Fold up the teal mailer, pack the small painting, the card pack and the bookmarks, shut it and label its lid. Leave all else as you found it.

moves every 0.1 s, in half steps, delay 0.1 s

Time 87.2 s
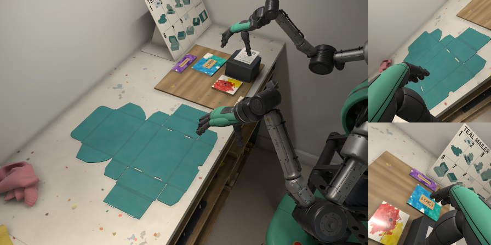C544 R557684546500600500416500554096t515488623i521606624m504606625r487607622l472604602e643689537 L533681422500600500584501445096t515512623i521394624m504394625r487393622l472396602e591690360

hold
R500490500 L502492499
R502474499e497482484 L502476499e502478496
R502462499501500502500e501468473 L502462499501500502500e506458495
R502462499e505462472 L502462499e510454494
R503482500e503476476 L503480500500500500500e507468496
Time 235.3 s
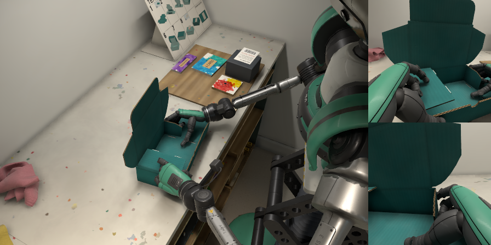C544 R495722459444558441417462541061t532498624i515603624m507544574r490540566l479539559e618675494 L499708412503570571590530467049t515499624i515412623m507457572r490459565l475443599e544649296

L497504508464500494500
L497506508461498494500i499499500l502499500
L498508510461498494500l502500500
L498506510461498494500t499499500
L498506510461498494500
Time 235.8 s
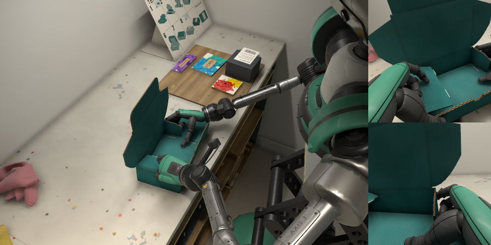C544 R495722459444558441417462541061t532498624i515603624m507544574r490540566l479539559e618675494 L498709412504590544591515462049t516499624i515412623m507457572r490459565l476442599e530639304

L498508510461498494500
L499506508468498496500
Rt462499496 L500504506480500498500
Ll502499500
hold
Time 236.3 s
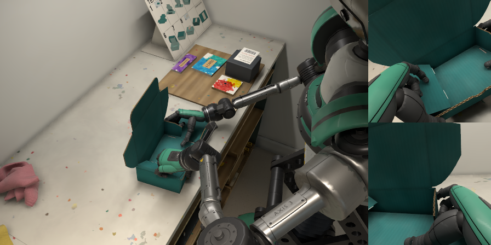C544 R495722459444558441417462541061t532498624i515603624m507544574r490540566l479539559e618675494 L498711412505598520593503462050t515499624i515411623m507457572r490459565l476442599e524638311

Ll502500500
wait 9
Rt463498496
hold
hold
hold
hold
hold
hold
hold
Rt464498497
hold
hold
hold
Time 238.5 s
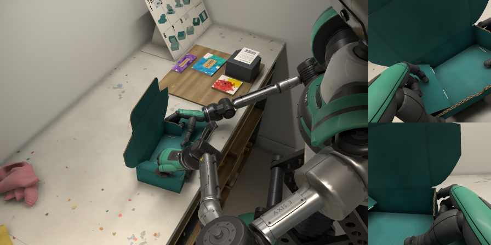C544 R495722459444559441417462541061t532498624i516603624m507544574r490540566l479539559e618674494 L498711413505598520592503462050t515499624i515411623m507457572r490459565l475442599e523638312

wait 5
Rt462498496
hold
Rt461499496 L495506504487498500500
Rt459500496 L494512505473498502500
L493514504466498506500l502499500e472498556
Rt460499495 L491516502462498508500e473498560
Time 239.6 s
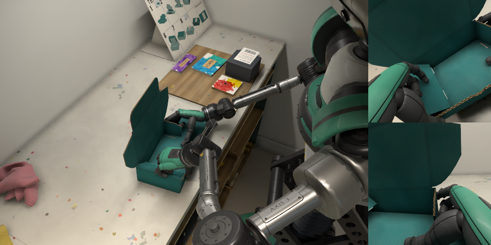C544 R495722459444558441417462541061t532498624i515603624m507544574r490540566l479539559e618674494 L498712413504599510593501462050t515499624i515411622m507457572r490459565l475443599e521638316

L490514498465500509500e479500552
L491510492472500508500e486500539
L490506485487500503500
L489502481502500499500
L487498479510498497500
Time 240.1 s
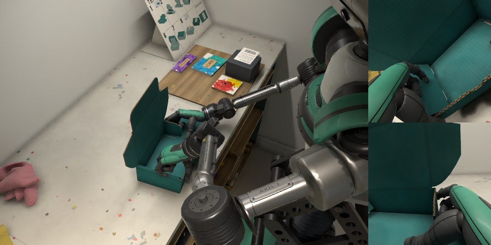C544 R495722459444558441417462541061t532498624i515603624m507544574r490540566l479539559e618675494 L497714411497599486593498462050t515500624i515411623m507457572r490459565l476442599e517637325

Rt461499495 L487494479512498495500
Rt461498496 L489494484
L490498488496498501500
Rt462498496 L489500491493498504500i499500500
Rt463498496 L491500492t500499500
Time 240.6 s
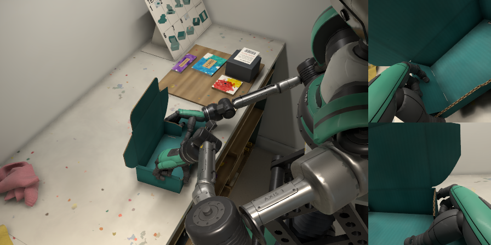C544 R495722459444558441417462541060t532498624i516603624m507544574r490540566l479539559e618674494 L496713408498600491593498462050t515499624i516411623m507457572r490459565l476442599e518637321

Ri503489503
Lt499500500
hold
Ri502488503
Rt462498496
hold
Rt461499496
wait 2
Li499500500
Rt462498496
hold
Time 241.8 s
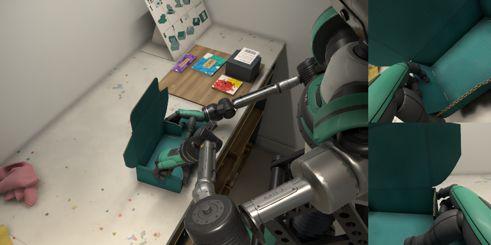C544 R495722459444558441417462541061t532498624i515603624m507544574r490540566l479539559e618674494 L496713407498599490593498462050t515499624i518411623m507457572r490459565l476442599e518636321

hold
hold
Li499500500
hold
Ri504488503
hold
Rt463498496
Li499500500
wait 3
Rt463498497
hold
hold
Ri503489503
hold
Rt464497496
hold
Rt462498496 L490504495
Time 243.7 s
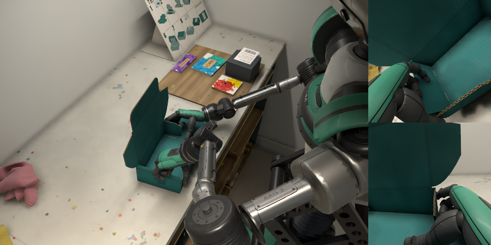C544 R495722459444559441417461541061t533498624i516603624m507544574r490540566l479539559e618674494 L496713407498599490593498462050t515500624i518412623m507457572r490459565l476442599e518636321

Rt460499496 L490510495
Rt460498496 L490514495
Rt460499496 L489518493499496498500
Rt460498495 L490522495
L490528495
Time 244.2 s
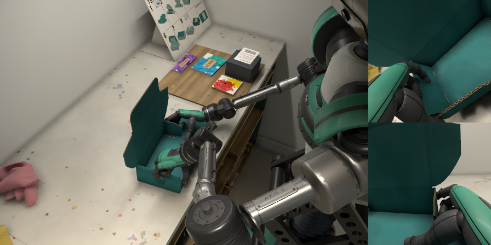C544 R495722459444558441417461541060t532499624i515603624m507544574r490540566l479539559e618674494 L496713408497599490593499463051t514501624i518413623m507457572r490459565l476442599e518637321

L492532494
Rt461498496 L493536492
L493536492
Lm500499501
Rt462497495
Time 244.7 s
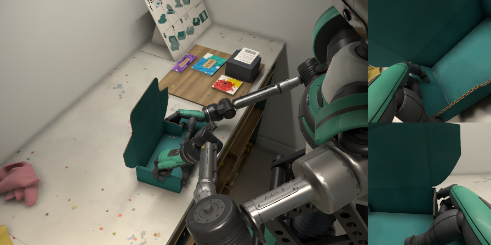C544 R495722459444558441417461541060t532499625i515604624m507544574r490540566l479539559e618675493 L495714409494599490593502463052t514502624i517412623m507458571r490459565l476442599e518638323

hold
hold
Rt461498496
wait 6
Rt461497496
hold
hold
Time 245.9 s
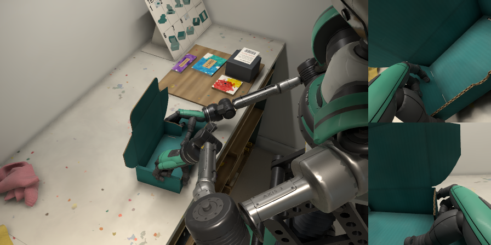C544 R495722459444558441417461541060t532499624i515603624m507544574r490540566l479539559e618675493 L496716409496599489593500462052t514501624i517411623m506457571r491459565l476442599e518639323

hold
hold
hold
hold
Rt460498495i503488503
Rt461498496
hold
Rt460499496
Rt460498495
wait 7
L491516484
R504536499 L491510484497496497500
R504536502 L490502482495496497500
R507536505 L490494482495496497500
R507536508i503489503 L487490482494496500500
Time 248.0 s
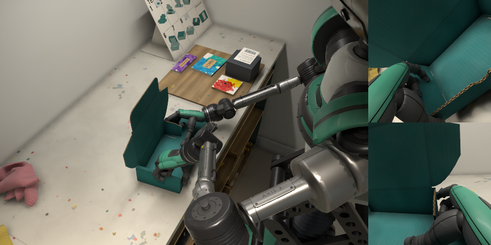C544 R495722459444558441417461541060t533498624i516602624m507544574r490540566l479539559e618675493 L496716408496599487592498462051t514500624i518411623m506457572r490459565l476442599e518638324

R508534509i502489503 L485492479496494501500
L485500479496494501500e498490494
hold
Li499500500
Rt460498496 L492506491
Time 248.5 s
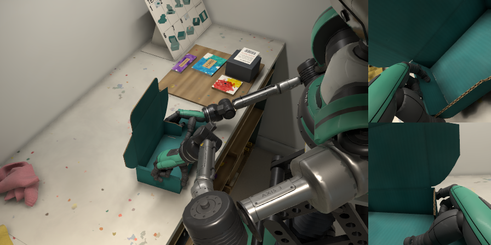C544 R495722459443558442418461541060t533498624i516602624m507544574r490540566l479539559e619675493 L495714406495599484593499462051t515500624i519412623m507457572r490459565l476442599e517636323

Ri501489503
hold
L493506495497498500500
Li499500500
hold
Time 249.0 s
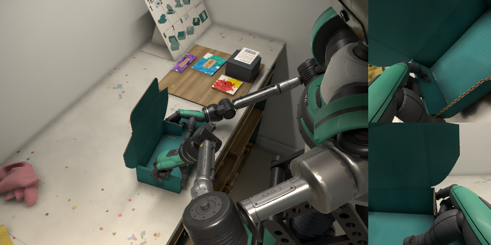C544 R495722459443558442418461541060t534498624i516603625m507544574r490540566l479539559e619675493 L495714406495599484593499462051t515500624i520412623m507457572r490459565l476442599e517636323

Rt459498496
hold
hold
Ri501489503
Rt460498496
hold
hold
hold
hold
Rt459498496
hold
hold
hold
hold
hold
hold
Rt460498496
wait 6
L493510495497498500500
L493516498494498500500
L494520500494498500500
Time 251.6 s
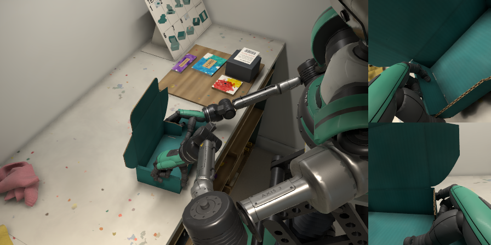C544 R495722459443558442418460541060t533498624i515603624m507544574r490540566l479539559e619675493 L495714406494598483593499462051t515501624i520412623m507457572r490459565l476442599e517637324

L496524498494498500500
Ri502488503 L496526498
hold
Rt459498496 Li499499500
Rt460498496
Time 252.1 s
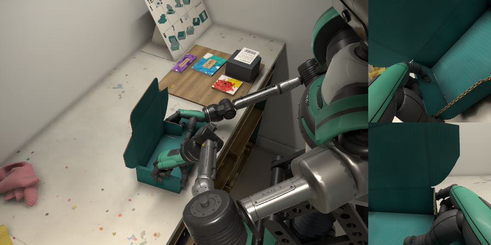C544 R495722459443558442418460541059t533499624i515603624m507544574r490540566l479539559e619675493 L494714406491598482593501463051t514501624i520413623m508457571r490459565l476442599e517637325

hold
Ri503488503
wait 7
L496522498
R505534503 L497516500498500491500
R504534502 L500508503501500492500
R504536499 L501504507503500492500
R504536499i503489503 L503498513508500491500
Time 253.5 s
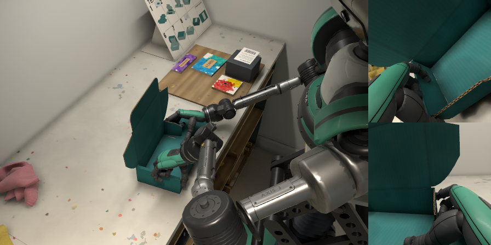C544 R495722459443558442418461541060t533498624i515602625m507544574r490540566l479539559e619675493 L495714406493598483593500464051t514501624i520412623m508457572r490459565l476442599e517637325

L507496518513502491500
R504536499 L505498515513500494500i500501500
L501498510509500495500
hold
hold
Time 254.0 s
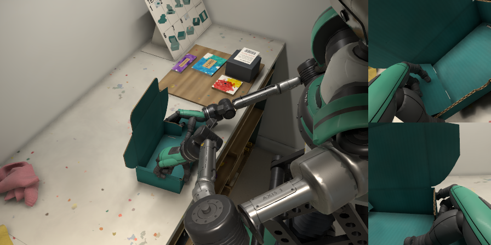C544 R495722459443558442418461541060t533498624i515603624m507544574r490540566l479539559e619675493 L497713410499600493593498463051t514500624i520412623m507457572r490459565l476442599e518638322

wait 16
Ri502489503
hold
hold
hold
hold
hold
hold
Ri503488503
Rt460498496
hold
hold
hold
R506536500 L493502492494498502500
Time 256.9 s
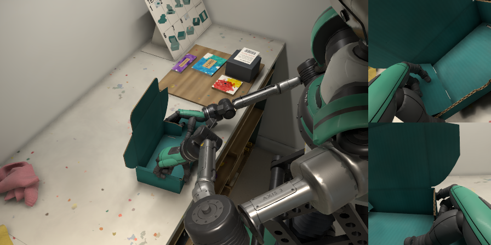C544 R495722459443558442418461541060t532498624i515602625m507544574r490540566l479539559e619675493 L497713410499600493593498463051t514500624i520412623m507457572r490459565l476442599e518638322

R507536502 L490504485489496502500
R507536505 L490506485489498502500
R508534506 L491506487490498503500
R508534506t460498496 L491506487490498503500
Rt459498496 L491508487490498503500e495494507
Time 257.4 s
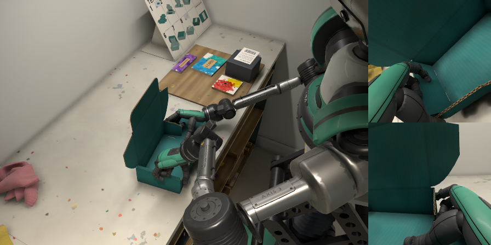C544 R495722459443558442418461541059t533499624i516602625m507544574r490540566l479539559e619675493 L495713407496599484593498464051t515501624i521413623m507457572r490459565l476442599e518638324

Rt460498496 L492512488489498502500
L493518492489498502500
L496520498490498501500
L496524498492498499500
Rt460498496 L497526497492500499500
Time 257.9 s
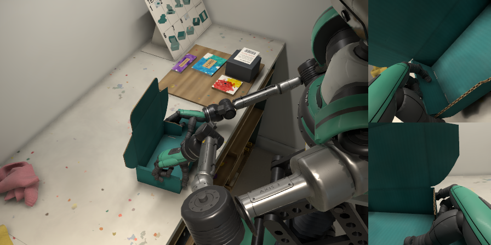C544 R495722459443558442418461541059t533499624i515602625m507544574r490540566l479539559e619675493 L495714406492597477594499465051t514501624i521414623m507457571r490459565l476442599e517637327

L499530498493500498500
Rt460498496 L499534498492498497500
L499536498
L499536498493500492500i499499500
Lm499500500
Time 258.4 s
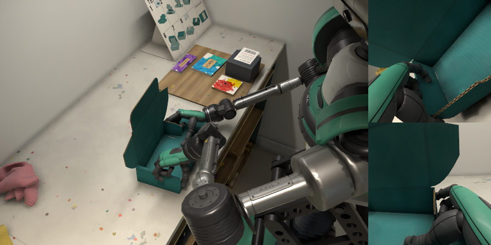C544 R495722459443558442418460541059t533500624i515603624m507544574r490540566l479539559e619675493 L495714406488596474594503466050t513501624i522415623m508457571r490459565l476442599e516638330

hold
hold
hold
hold
hold
hold
Ri504489503
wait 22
R503534503 L501528502501502486500
R501534502 L502520506510502484500
R502534499 L503512510515502484500
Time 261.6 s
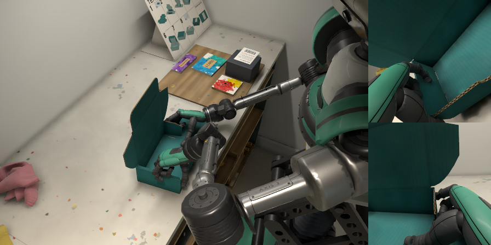C544 R495722459443558442418461541059t533500624i515603624m507544574r490540566l479539559e619675493 L495714406490597477594502466050t514501624i521415623m508457571r490459565l476442599e517638327

R503534497 L506504513517502486500
L509496516517502486500
L509492516514502488500
Ri503489503 L504492507508502493500
hold
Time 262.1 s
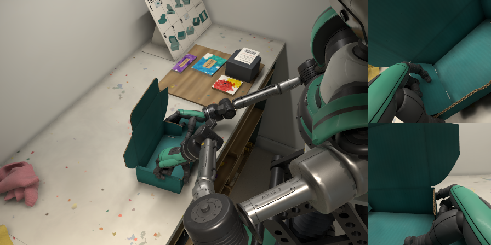C544 R495722459443558442418461541059t533499624i516602624m507544574r490540566l479539559e619675493 L497713409498600491594499465050t514500624i521413623m507457571r490459565l476442599e518638323

L497502500502500499500
hold
hold
hold
hold
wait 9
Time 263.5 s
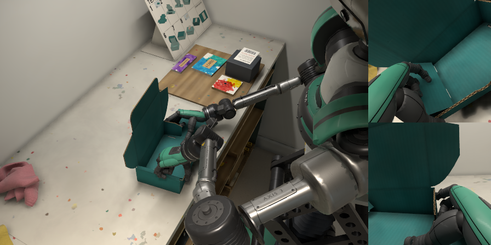C544 R495722459443558442418461541059t532499624i515603624m507544574r490540566l479539559e619675493 L497712409499600493594498465050t514500624i521413623m507457571r490459565l476442599e518638322

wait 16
R503534500 L492504494493500501500
R501534502 L487506488489500502500e493492511
R500534506 L487506488490498503500
R501534507 L490506488490498503500
Ri502490502 L490508488490500503500
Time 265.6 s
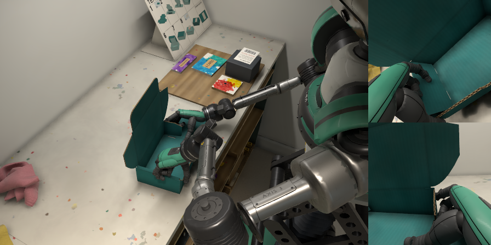C544 R495722459443558442418461541060t533498624i516601625m507544574r490540566l479539559e618675493 L496713407497599487594498465050t515501624i522414623m507457571r490459565l476442599e518637323

L490508488491500502500
Ri502491502
hold
R502534506
hold
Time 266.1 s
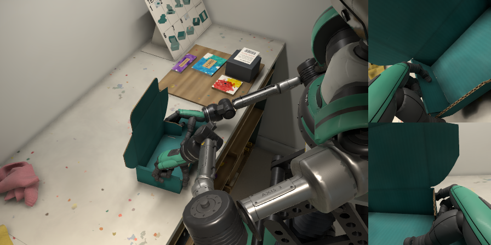C544 R495722459443558442418461541059t533498624i516600625m507544574r490540566l479539559e618675493 L495713405495598482593498465050t515501624i522414623m507457571r490459565l476442599e517637324

hold
hold
hold
hold
Rt459500496
Rt460499496i501492502
hold
Rt460500497
Rt459499496
Rt459500496
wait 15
Ri502492502
hold
L493504498
R499534508 L490504501499494498500
L490504503499490498500
R499534508t459500496i502492502 L488504505500490500500
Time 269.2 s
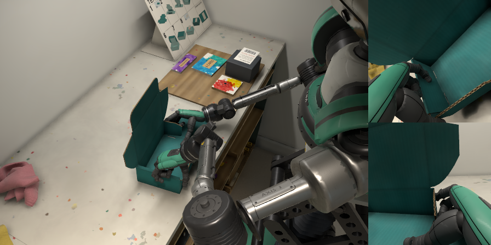C544 R494722460443558442418461541060t533497623i515599625m507544574r490540566l479539559e618675494 L495714405496598481594498467051t514502624i522414623m507457571r490459565l476442599e517637325

L487504506500490500500
Rt459500496
Lt503496501
Li499497500
hold
Lt502497501
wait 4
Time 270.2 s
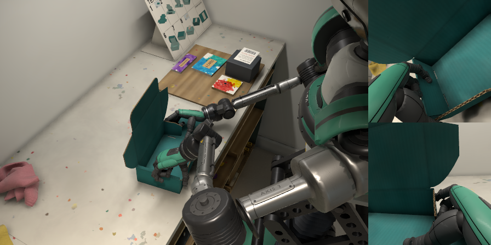C544 R494722460443558442418460541061t533496623i515599626m507544574r490540566l479539559e618675493 L495714406496598481596498471052t512504623i522416623m507457571r490459565l476442599e517638326

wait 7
Ri501493502
hold
hold
hold
hold
hold
Ri502493501
hold
Ri502494501
hold
hold
Ri501494502
hold
Ri501493502
Ll501498502
hold
L493504501
Ll501498501
L494504502l501498501
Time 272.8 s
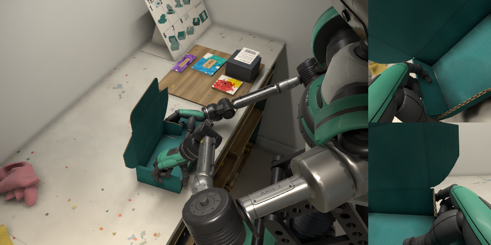C544 R494722460443558442418460541061t533496623i515599626m507544574r490540566l479539559e618675493 L495714406496598481596498471052t512504624i522416623m507457571r490459565l476438602e517638326

R501536507i502493501 Ll501498501
Ri502494501 Ll501498501
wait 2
Ri501495502
Ri501494502 Lt502490501l501499501
Lt501487501
Ll501499501
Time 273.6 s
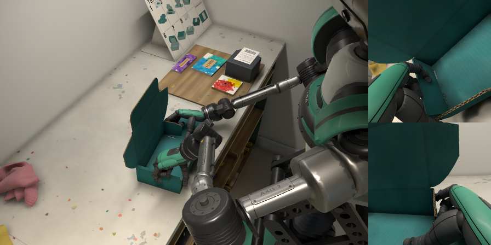C544 R494722460443558442418461541061t533496623i515600626m507544574r490540566l479539559e618675494 L495714406496598481596498471050t512501624i522415623m507457571r490459565l476436604e517638326

Lt502492500l500498501
Ri502493501 Lt502494500
Ri502494501 Ll500498501
hold
hold
Ri501495501
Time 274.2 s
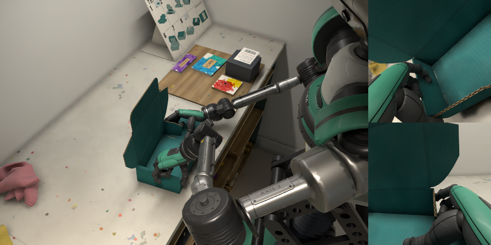C544 R494722460443558442418461541060t533496623i516598625m507544574r490540566l479539559e618675494 L495714406496598481596498471047t512498624i522415623m507457571r490459565l476433605e517638327

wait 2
Ri501494502
hold
Rt474499501i501497502
Rt500501500i500499500
Rt499500500i500501500
Ri500503499 Ll501498501
Ri500505499 L496502501t501494500
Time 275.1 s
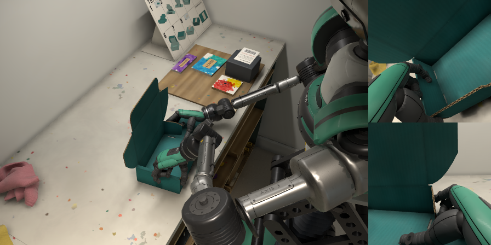C544 R495724461444560443417460540057t543500623i515599626m507544574r490540566l479539559e617674494 L494714406496598481596498472045t512497624i522415623m507457571r490459565l476433605e517638327

Rt489496501i500506498 Lt501492500
Lt502492500l500498501
hold
Ll500498501
Ri500495502
Ri501490503
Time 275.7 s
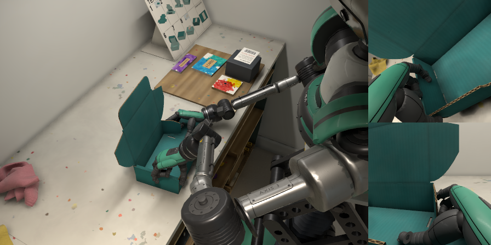C544 R495724461444560443417459538059t545501621i515605624m507544574r490540566l479539559e617674495 L494714406496598481596498472044t512494623i522414623m507457572r490459565l476428608e517638326

Ri501487504
Ri502488503
hold
Ri502493502
hold
hold
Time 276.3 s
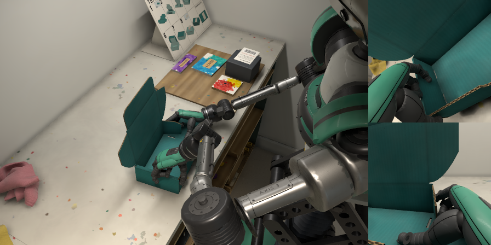C544 R494724461443560443418458539057t545500621i515599626m507544574r490540566l479539559e617674494 L494714406496598481596498472044t512494623i522414623m507457572r490459565l476428608e517638326

R502520496
R505526496
hold
Ri499503499
Ri498506498
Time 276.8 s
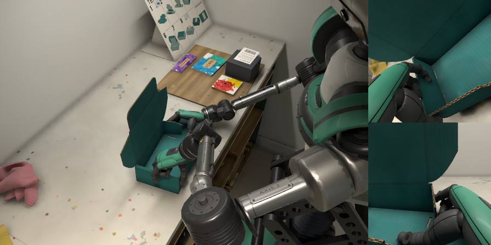C544 R494725461443559443418458539056t546500621i516599626m507544574r490540566l479539559e617674494 L494714406496598481596498472044t512494623i522414623m507457572r490459565l476428608e517638326

Ri498508497
Ri499506498
Ri501502499
Ri502497501
R500524497i501496502
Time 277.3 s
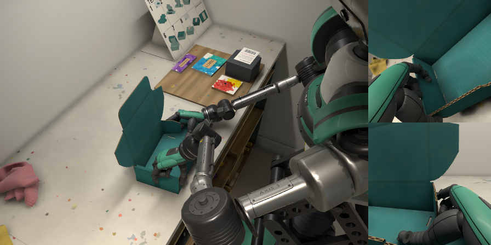C544 R495725461444560443417458538059t547502621i514607623m507544574r490540566l479540559e617674495 L494714406496598481596498472044t512494623i522414623m507457572r490459565l476428608e517638326

R500528497
R500530497
Ri500497501
Ri501495502
Ri501493502
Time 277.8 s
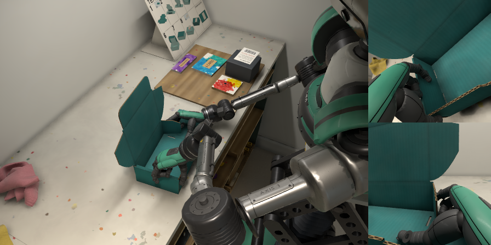C544 R495725461444560443417458538057t548502621i515604624m507544574r490540566l480540559e617674495 L494714406496598481596498472044t512494623i522413623m507457572r490459565l476428608e517638326

Ri501491502
Ri509501500
Ri509505499
hold
hold
